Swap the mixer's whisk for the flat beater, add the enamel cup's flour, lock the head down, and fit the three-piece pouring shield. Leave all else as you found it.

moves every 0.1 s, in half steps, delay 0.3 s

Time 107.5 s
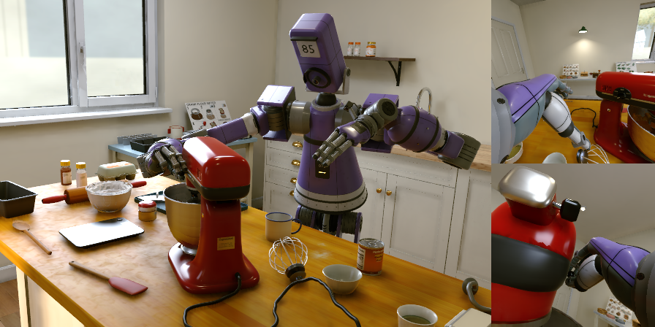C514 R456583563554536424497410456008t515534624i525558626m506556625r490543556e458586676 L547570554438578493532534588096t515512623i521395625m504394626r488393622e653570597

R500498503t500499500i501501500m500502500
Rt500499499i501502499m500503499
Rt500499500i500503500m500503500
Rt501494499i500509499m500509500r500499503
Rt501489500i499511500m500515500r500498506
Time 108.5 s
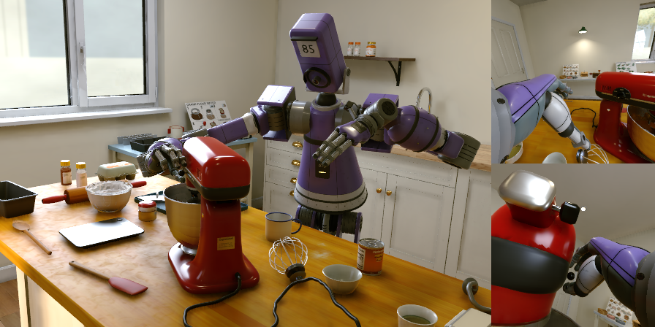C514 R456582563554536424497410456036t515520624i525571626m506573625r490541563e458585676 L548570554438578493532534588096t515512623i521395625m504394626r488393622e654570597

R471488551t500498500i500503500m500502500
R462486566t500497500i500504500m500503500
R461488569502500499500t500498500i500502500m500502500
R463498585510510493500t500495500i500504500m500504500
R466508605520520490500t500498500i500502500m500502500
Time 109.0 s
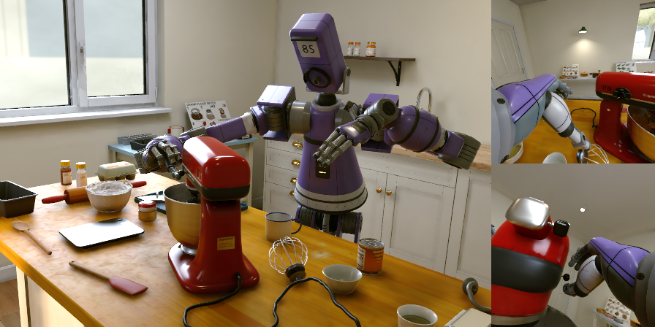C514 R452581571553536424498410456039t515520624i524574626m506574625r490540566e456585681 L548570554438578493532534588096t515512623i521395625m504394626r488393622e653570597

R471516619526526491500t500494500i500506500m500505500
R477520621529530496500t500498500i500502500m500502500
R486526615530532497500t500494500i500506500m500506500
R487528617532534499500t500498500i500501500m500502500
R490530617533532501500t500494500i500506500m500506500e539380603
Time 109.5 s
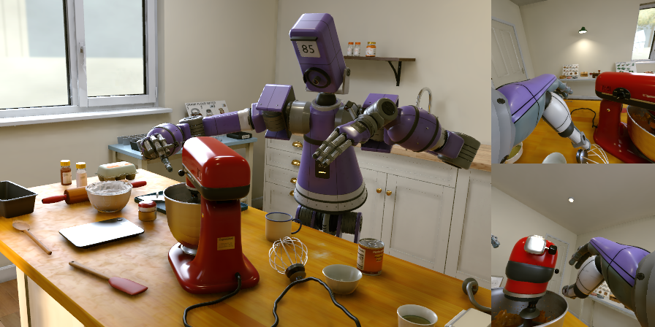C514 R442583596544545422485418444049t515515624i524579626m506579625r490540566e451578710 L547569555438578493533534588096t515512623i521395625m504394626r488393622e654570597

R490530617531532502500t500498500i500502500m500502500
R490530617531534502500t500493500i500507500m500506500
R491536619533536501500t500498500i500502500m500502500
R491534616533536501500t500493500i500506500m500507500
R493532612531534502500t500497500i500502500m500503500
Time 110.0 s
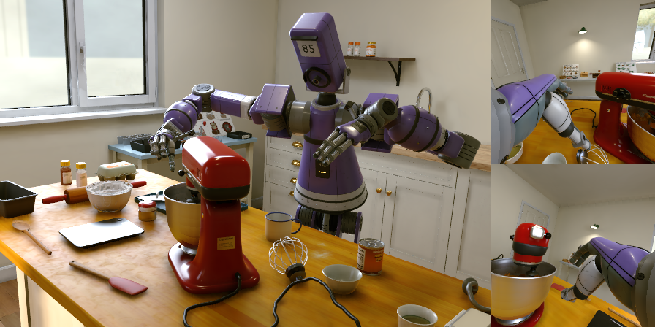C514 R438591627520567428465436431060t515509624i524585626m506585625r490540566e458552740 L548569554438578493532534588096t515512623i521395625m504394626r488393622e654569598

R493534612533532501500t500493500i500506500m500506500
R494536609532532499500t500497500i500503500m500503500
R494536609533534498500t500495500i500506500m500505500e568500552
R492538610533534498500e564490540
R490540612535532497500e556480528
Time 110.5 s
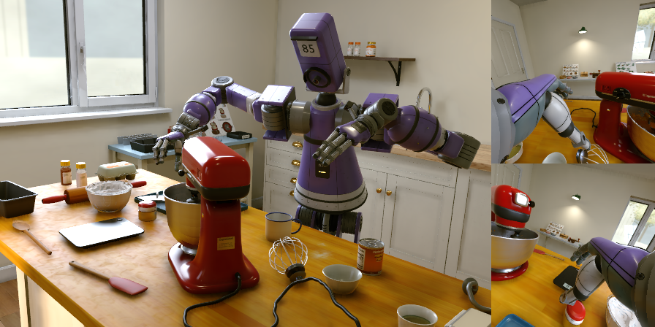C514 R435601659499585448443456430075t515502625i524592626m506592625r490540566e476545762 L548570554438578493532534588096t515512623i521395625m504394626r488393622e654570598

R491540606535530494500
R490544602537528490500
R490546594538524487500
R493540568534514485500
R495530536524506485500
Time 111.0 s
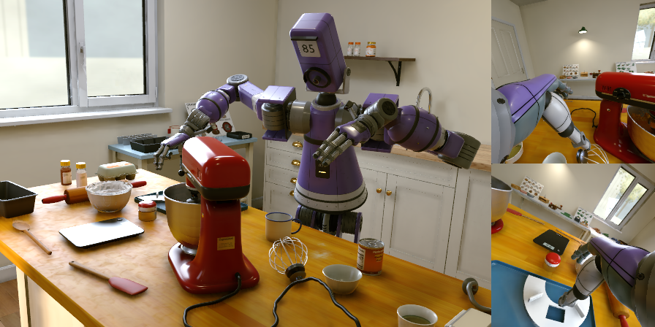C514 R432612688490597478423479440083t515498625i524596626m506595625r490540566e492543772 L548569554438578493532534588096t515512623i521395625m504394626r488393622e654570598

R497518512514502489500
hold
hold
hold
hold
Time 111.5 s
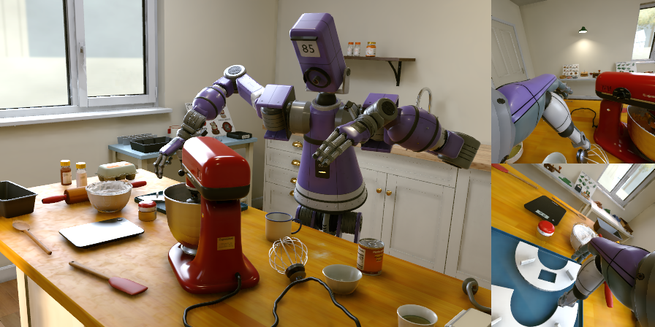C514 R431620702500600500416500446083t515498625i524596626m506596625r490540566e490534767 L547570554438578493532534588096t515512623i521395625m504394626r488393622e654570598

hold
hold
hold
hold
hold
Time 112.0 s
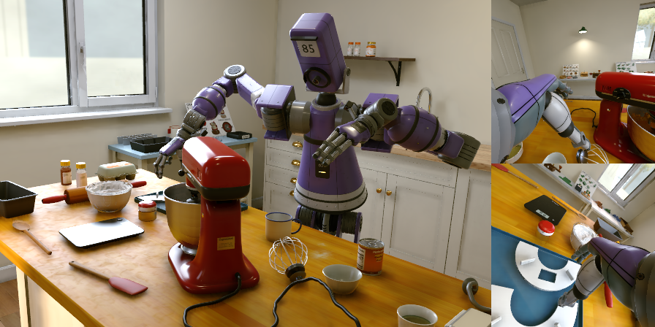C514 R431620702500600500416500446083t515498625i524596626m506596625r490540566e490534767 L547570554438578493532534588096t515512623i521395625m504394626r488393622e654570598

B500501499
B499505497
B498512494
R503498500 B497520490
B497526486
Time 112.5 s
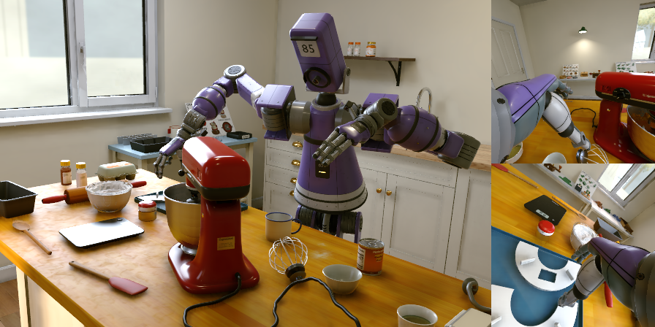C514 R431620702500600500416500446083t515498625i524596626m506596625r490540566e490534767 L547570554438578493533534588096t515512623i521395625m504394626r488393622e654570597

B497530484
B496533482
B496534482
B495535481
B496532483
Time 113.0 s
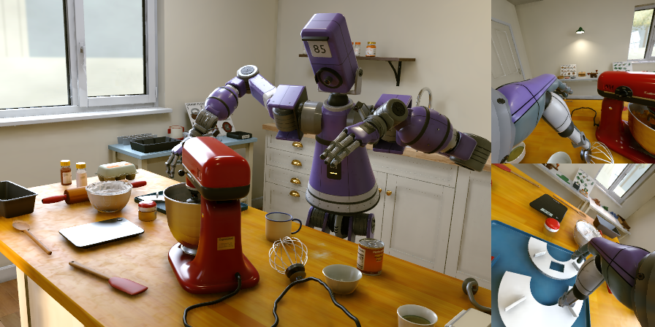C514 R443620705500600500414500449083t515498625i524596626m506596625r490540566e503534767 L553570552438578495536534587096t515512623i521395625m504394626r488393622e660570591

B496528485
B497523487
B498517490
B499511494
hold
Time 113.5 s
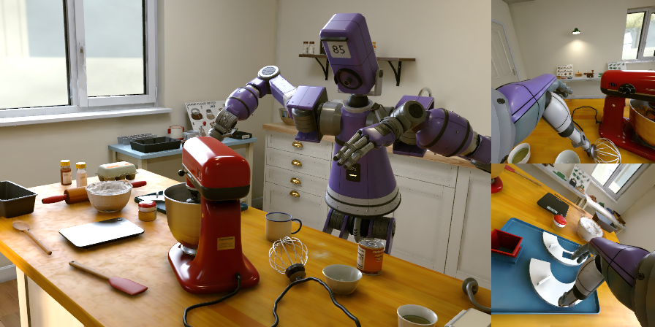C514 R461620708500600500411500455083t515498625i524596626m506596625r490540566e524534767 L561570548437578500542534584096t515512623i521395625m504394626r488393622e670570581

hold
hold
hold
hold
hold
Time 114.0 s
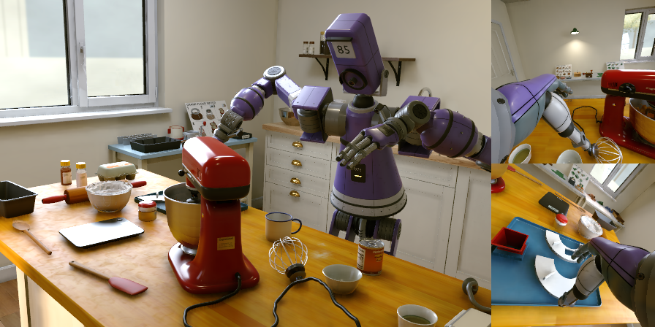C514 R464620708500600500410500456083t515498625i524596626m506596625r490540566e531534766 L562570548438578500543534584096t515512623i521395625m504394626r488393622e672570577

hold
hold
hold
hold
hold
